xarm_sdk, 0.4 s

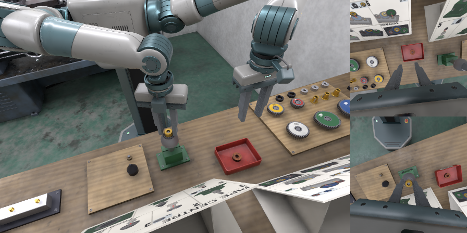R 522 233 162, 0 0 -100, 15 99 0, 33. L 499 479 196, 0 0 -100, 31 -95 0, 43. Base. Camera 917 305 644, -68 -8 -73, -2 100 -8
right.set_servo_cartesian([522.4, 232.7, 161.6, -180.0, 0.0, 171.6])
right.set_gripper_position(221)
left.set_servo_cartesian([499.2, 479.3, 195.8, 179.9, 0.1, 18.0])
left.set_gripper_position(285)
base.move(0.0, 0.0, 0.0)

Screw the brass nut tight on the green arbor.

right.set_servo_cartesian([522.6, 232.6, 161.5, -179.7, 0.2, 229.4])
left.set_servo_cartesian([499.3, 479.1, 195.8, 180.0, 0.0, 18.0])
base.move(0.1, 0.1, 0.0)
